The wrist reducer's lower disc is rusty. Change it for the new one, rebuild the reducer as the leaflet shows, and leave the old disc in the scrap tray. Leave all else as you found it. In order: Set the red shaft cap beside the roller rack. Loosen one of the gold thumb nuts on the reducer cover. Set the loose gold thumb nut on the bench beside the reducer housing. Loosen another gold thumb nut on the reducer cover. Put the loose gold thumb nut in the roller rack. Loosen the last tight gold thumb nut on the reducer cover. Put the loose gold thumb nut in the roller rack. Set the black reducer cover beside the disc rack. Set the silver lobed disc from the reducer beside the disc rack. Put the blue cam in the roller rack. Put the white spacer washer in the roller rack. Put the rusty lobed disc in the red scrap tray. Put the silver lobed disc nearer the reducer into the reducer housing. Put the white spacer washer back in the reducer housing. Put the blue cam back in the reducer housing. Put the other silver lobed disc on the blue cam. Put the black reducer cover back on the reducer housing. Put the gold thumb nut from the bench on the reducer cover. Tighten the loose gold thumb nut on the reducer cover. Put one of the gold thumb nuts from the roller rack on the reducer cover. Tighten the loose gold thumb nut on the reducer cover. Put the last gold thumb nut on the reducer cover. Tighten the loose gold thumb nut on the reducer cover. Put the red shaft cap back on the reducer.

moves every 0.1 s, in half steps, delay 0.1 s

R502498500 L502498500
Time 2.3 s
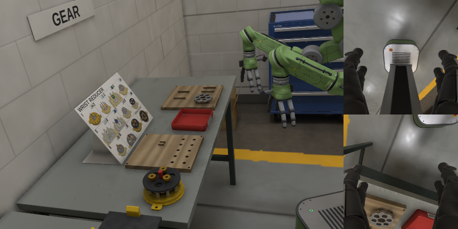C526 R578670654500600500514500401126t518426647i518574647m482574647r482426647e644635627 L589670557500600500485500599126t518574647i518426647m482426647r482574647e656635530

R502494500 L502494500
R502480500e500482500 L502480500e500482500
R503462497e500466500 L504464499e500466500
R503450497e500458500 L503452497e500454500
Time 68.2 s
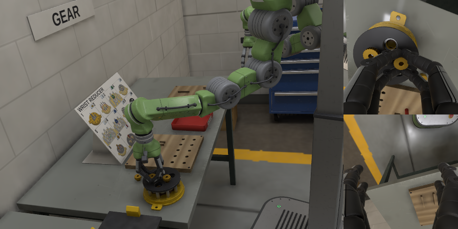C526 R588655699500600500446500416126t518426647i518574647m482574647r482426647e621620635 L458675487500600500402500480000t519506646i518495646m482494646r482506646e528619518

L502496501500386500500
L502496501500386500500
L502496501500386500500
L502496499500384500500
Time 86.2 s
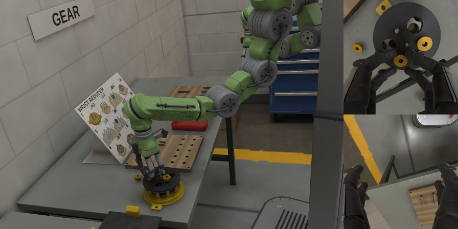C526 R588655699500600500446500416126t518426647i518574647m482574647r482426647e621620635 L457672487500600500539500408015t518515647i518485647m482485646r482515647e527625518

L502498501500618500500
L502498499500616500500
L502498501500616500500
L502496501499616502500
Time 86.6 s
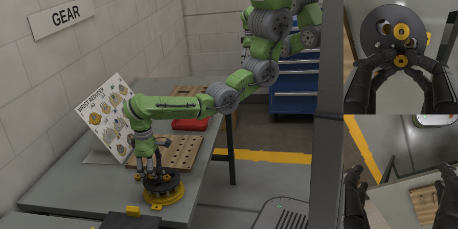C526 R588655699500600500446500416126t518426647i518574647m482574647r482426647e621620635 L458672487501600500452501412015t518515647i518485647m482485646r482515647e527622518

L504496501499616502500
L504498501500616500500
L502498501500616500500
L502498501500616500500
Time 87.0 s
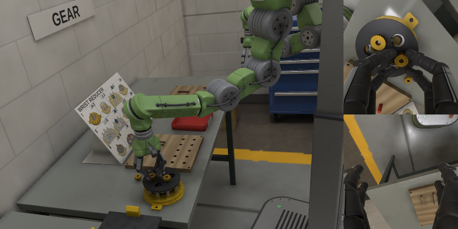C526 R588655699500600500446500416126t518426647i518574647m482574647r482426647e621620635 L458672487500600500402500482015t518515647i518485647m482485646r482515647e527619518

L502498501499616502500
L502498501499616502500
L504498501500616500500
L504496501500616500500
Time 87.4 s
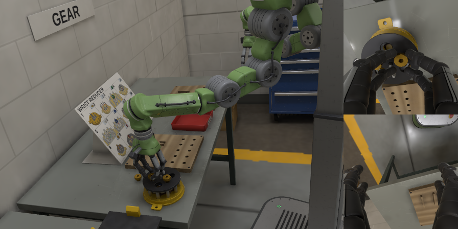C526 R588655699500600500446500416126t518426647i518574647m482574647r482426647e621620635 L457672487500600500424500565015t518515647i518485647m482485646r482515647e528615518

L502498501500616500500
L502508501500616500500
L502516499500608500500
L504510501502566501500
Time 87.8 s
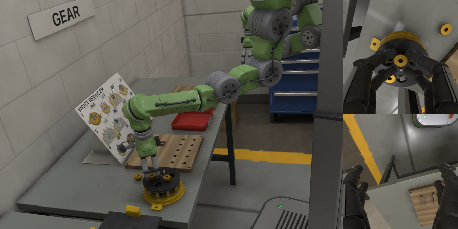C526 R588655699500600500446500416126t518426647i518574647m482574647r482426647e621620635 L458673487500600500492500600015t518515647i518485647m482485646r482515647e528613518

L504502501502524501500
hold
L502498499
Le502476501
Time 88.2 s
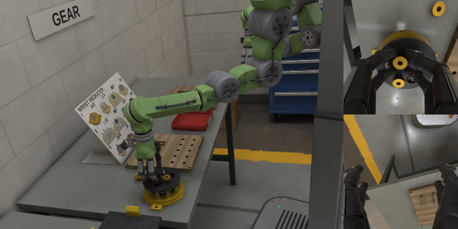C526 R588655699500600500446500416126t518426647i518574647m482574647r482426647e621620635 L458674487500600501523499597015t518515647i518485647m482485646r482515647e528612518

Lt500497500i500503500m500502500r500497500
Lt500494500i500505500m500505500r500495500
L502498501498498501500i500505500r500495500
Lt500494500i500505500m500505500r500495500
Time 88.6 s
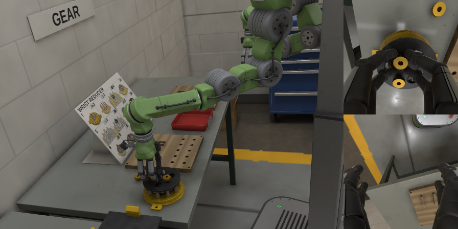C526 R588655699500600500446500416126t518426647i518574647m482574647r482426647e621620635 L458674487500600500522500598008t518512647i518488647m482487647r482512647e528611518

Lt500500499i500501500m500505500r500495500
Lm500505500r500495500
L502498499500492500500m500506500r500495500
L502498499500452500500t500495499i500506498m500504498r500495498
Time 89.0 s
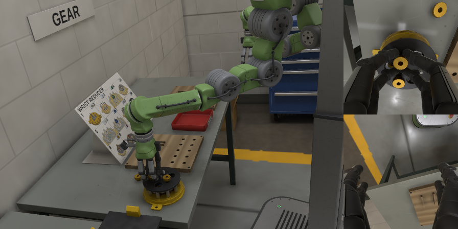C526 R588655699500600500446500416126t518426647i518574647m482574647r482426647e621620635 L457674487500600500521500598006t519511646i518489647m482492647r482508647e528611518

Re500502500 L502498501500408500500t500491497i500512495m500509495r500490494e500502500
L502498501500388500500t500487495i500517492m500515491r500485491
L502498501499384502500t500488495i500516492r500485492
L502496501499382502500
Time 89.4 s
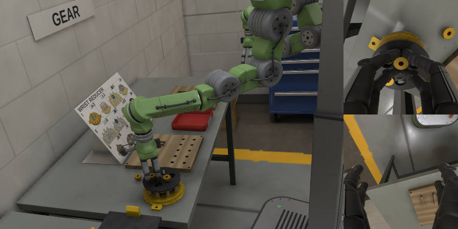C526 R588655699500600500446500416126t518426647i518574647m482574647r482426647e621620635 L458675487500600500454500589000t519507645i518494645m482494646r482505646e528613518

L502494501500382500500
L502496501500384500500
L502496501499384502500
L502496501499384502500
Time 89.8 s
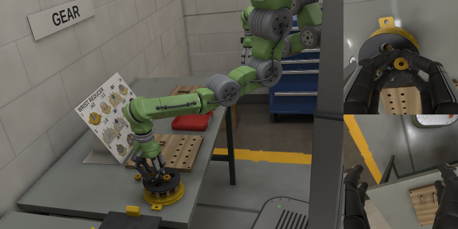C526 R588655699500600500446500416126t518426647i518574647m482574647r482426647e621620635 L458675487500600500402500520000t519506645i518494645m482494646r482505646e528617518

L502496499500382500500
L502496499500382500500
L502496499500382500500
L502496499500384500500
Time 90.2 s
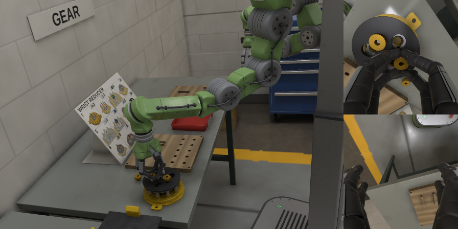C526 R588655699500600500446500416126t518426647i518574647m482574647r482426647e621620635 L458675487500600500423500436000t519506645i518494645m482494646r482505646e528621518

L502496499500384500500
L502496499500384500500
L504494499500384500500
L504494499500384500500
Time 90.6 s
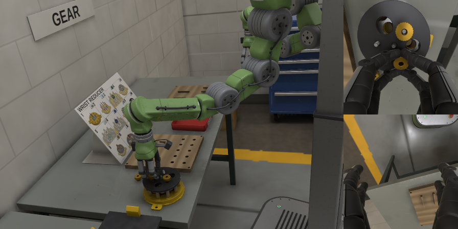C526 R588655699500600500446500416126t518426647i518574647m482574647r482426647e621620635 L457675487500600500491500400000t519506645i518494645m482496644r482503645e527623518

L504496499499382502500
L504494499499382502500
L504494499500384500500
L504496499500384500500
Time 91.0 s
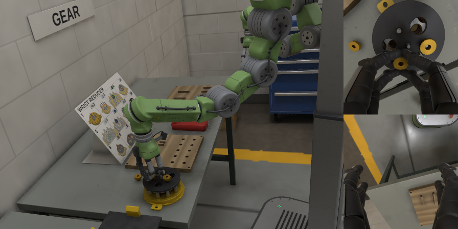C526 R588655699500600500446500416126t518426647i518574647m482574647r482426647e621620635 L457674487500600500579500439000t519506645i518494645m482496644r482503645e527627518

L504494501500384500500
L504494501499384502500
L504496501499382502500
L504494501500382500500
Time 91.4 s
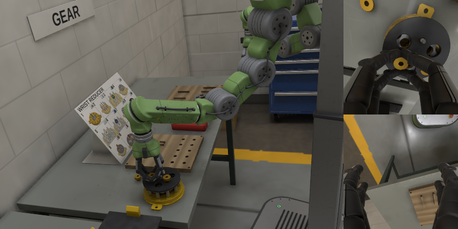C526 R588655698500600500446500416126t518426647i518574647m482574647r482426647e621620635 L457674487500600500599500512000t519506645i518494645m482496644r482503645e526629517

L504494501500392500500
L504496501499434502500
L504496501499478502500
L504494501500496500500t499493497i500512495m500510496r500490495
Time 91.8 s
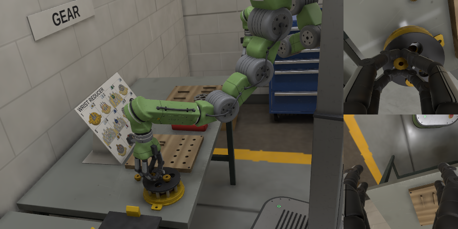C526 R588655699500600500446500416126t518426647i518574647m482574647r482426647e621620635 L457674487500600500566500575000t519506645i518494645m482496644r482503645e526631517

Li500511496m500508497r500491496
L504496501i500512495m500510496r500490495
Lt499492496i500513494m500510495r500489494
L504494501t499496498i500508496m500505497r500494497
L504492501500508500500t499503500i500499499m500496500r500504500
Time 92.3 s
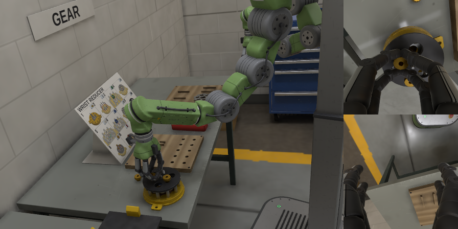C526 R588655699500600500446500416126t518426647i518574647m482574647r482426647e621620635 L457674487500600500564500576000t519506646i518493646m482496645r482503645e526631517

L504486501500548500500t499508501i500493501m500490502r500511502
L504478501500588500500t499509501i500492501m500488502r500512501
L504480501500606500500t499508501i500493501m500489502r500511501
L504494501500610500500i500496500m500495500r500506500
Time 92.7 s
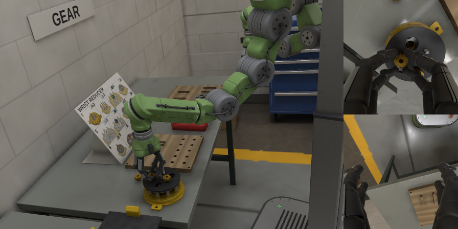C526 R588655699500600500446500416126t518426647i518574647m482574647r482426647e621620635 L457671487500600500595500531013t518515647i518486647m482486647r482514647e526628517

L504500501500610500500t500501500i500499500m500499500r500501500
L502500501500608500500t500499500
L500498500500608500500m500501500
L502500501498610499500
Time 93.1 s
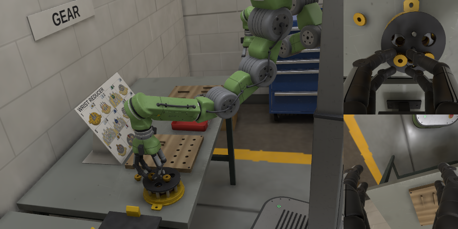C526 R588655699500600500446500416126t518426647i518574647m482574647r482426647e621620635 L458671487500600500591500459016t518516647i518484647m482484647r482516647e526627517

L504498501498610499500
L504498501500608500500
L504498501500608500500
L502498501500610500500
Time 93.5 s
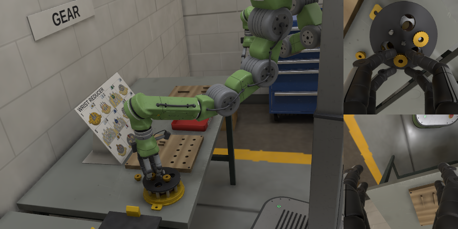C526 R588655699500600500446500416126t518426647i518574647m482574647r482426647e621620635 L458672487500600500531500405015t518515647i518485647m482485647r482515646e527625518

L502498501500610500500
L502498501500608500500
L502496501500608500500
L504496501500610500500
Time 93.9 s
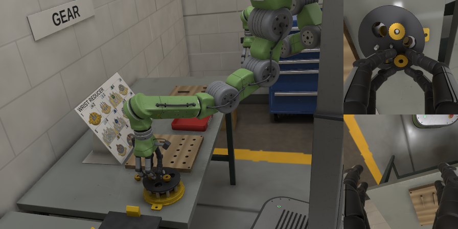C526 R588655699500600500446500416126t518426647i518574647m482574647r482426647e621620635 L457672487500600500450500413015t518515647i518485647m482485647r482515646e527622518

L504498501499610502500
L502498501499608502500
L502496499500608500500
L504498501500610500500
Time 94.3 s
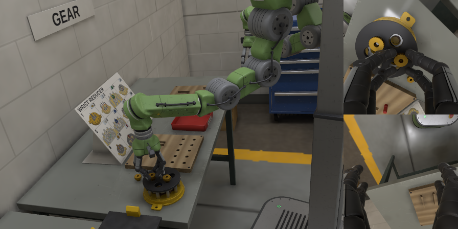C526 R588655699500600500446500416126t518426647i518574647m482574647r482426647e621620635 L457671487500600500401500490015t518515647i518485647m482485647r482515646e527618518

L504498501500610500500
L502500501499610502500
L502508501499608502500
L504514499500600500500
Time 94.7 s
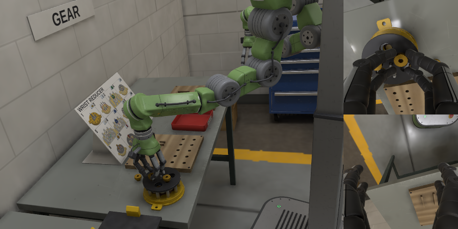C526 R588655699500600500446500416126t518426647i518574647m482574647r482426647e621620635 L458672487500600500426500567015t518515647i518485647m482485647r482515646e528615518

L502510501500562500500
L502502501499522502500
hold
hold
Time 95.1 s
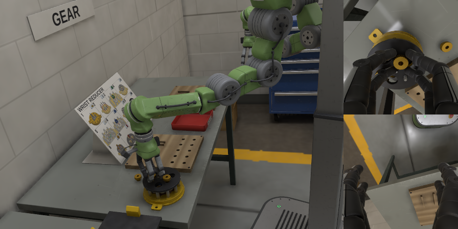C526 R588655699500600500446500416126t518426647i518574647m482574647r482426647e621620635 L458674487500600500448500585015t518515647i518485647m482485647r482515646e528615518

L502498501500498500500t500497500i500503500m500503500r500497500
Lt500495500i500506500m500505500r500495500
Lt500495500
Lt500495500i500506500m500505500r500495500
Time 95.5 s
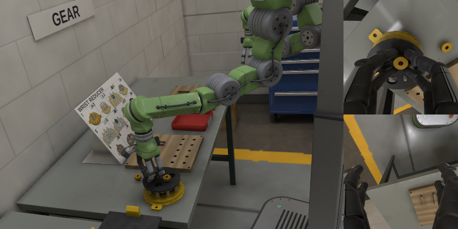C526 R588655699500600500446500416126t518426647i518574647m482574647r482426647e621620635 L457674487500600500447500585007t518511647i518489647m482489647r482512647e528615518

Lt500499500i500501500m500505500r500495500
L504498499500492500500m500505500r500495500
L504498499500454500500m500506500r500494500
L502498501500412500500t500494498i500508497m500506497r500494497
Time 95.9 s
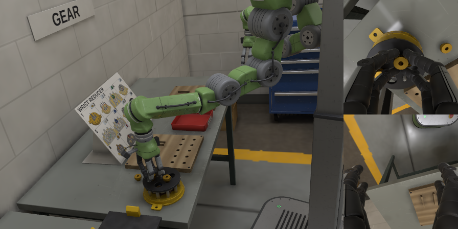C526 R588655699500600500446500416126t518426647i518574647m482574647r482426647e621620635 L458674487500600500441500581006t518511647i518490647m482492647r482509647e528615518

L502498501500394500500t500489496i500514494m500511494r500489494
L502498499500390500500t500486494i500519491m500516491r500486492
L502496499500392500500t500487494r500485492
L502496501500392500500
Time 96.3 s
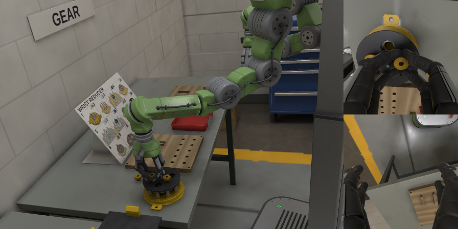C526 R588655699500600500446500416126t518426647i518574647m482574647r482426647e621620635 L458674487500600500400500504000t519507646i518494646m482494646r482506646e528619518

L502496501498390499500
L502496499500390500500
L502496499500390500500
L502496499500392500500
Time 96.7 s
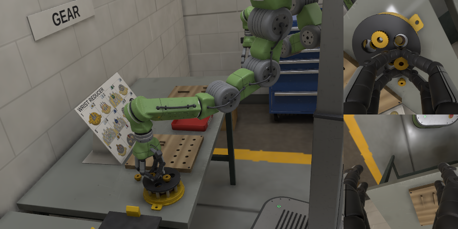C526 R588655699500600500446500416126t518426647i518574647m482574647r482426647e621620635 L457674487500600500430500428000t519506646i518494646m482494646r482506646e527622518

L502496499500390500500
L502496499498390499500
L504496499498390499500
L504496499500390500500
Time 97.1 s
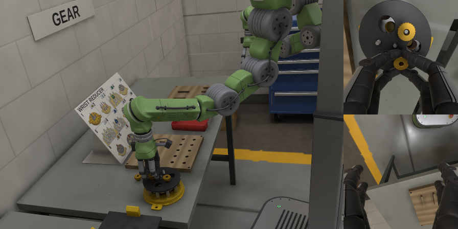C526 R588655699500600500446500416126t518426647i518574647m482574647r482426647e621620635 L457674487500600500507500400000t519506646i518494646m482494646r482505646e527625518

L504496499500392500500
L504496499500392500500
L504496499500390500500
L504494499500390500500
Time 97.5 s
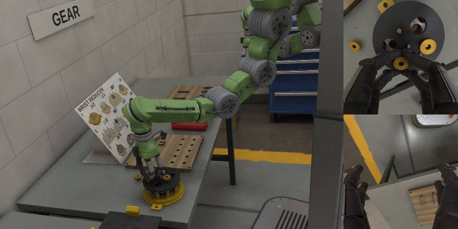C526 R588655699500600500446500416126t518426647i518574647m482574647r482426647e621620635 L457674487500600500578500438000t519506646i518494646m482494646r482505646e526628517

L504494499500390500500
L504492499499392502500
L506492502499392502500
L504492501500390500500
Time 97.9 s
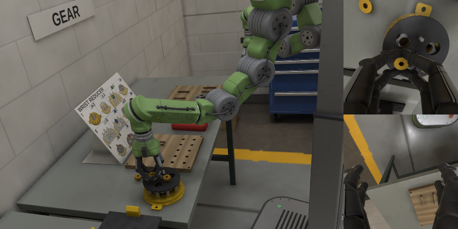C526 R588655699500600500446500416126t518426647i518574647m482574647r482426647e621620635 L458673487500600500599500517000t519506646i518494646m482494646r482506646e526630517

L502492501500390500500
L502494501500398500500
L502496501500438500500
hold
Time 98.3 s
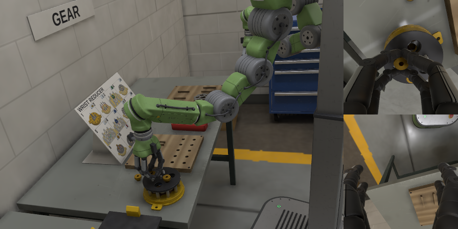C526 R588655699500600500446500416126t518426647i518574647m482574647r482426647e621620635 L457672487500600500566500576000t519506646i518494646m482494646r482506646e525630517

L504498501500498500500
hold
L504496501
L502492501
L503486503501502502500
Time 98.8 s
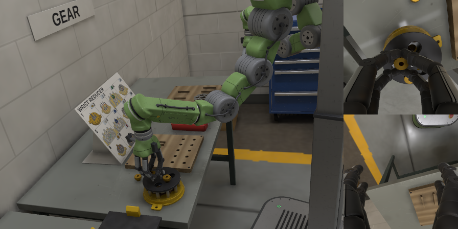C526 R588655699500600500446500416126t518426647i518574647m482574647r482426647e621620635 L457672487500600500565500576000t519506646i518494646m482494646r482506646e525630517

L504478514501516502500
L507470527500536500500
L509472546500564500500
L513482564500588500500
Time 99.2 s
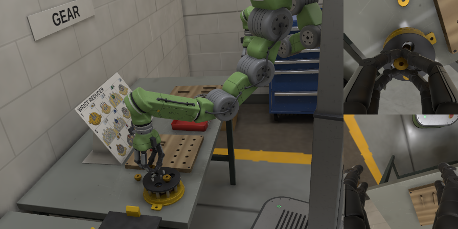C526 R588655698500600500446500416126t518426647i518574647m482574647r482426647e621620635 L458667493499600500583501555000t519506646i518494646m482494646r482506646e527629520

L514490575498600499500
L515494579498606499500
L515498579501610498500
L515498577501610498500
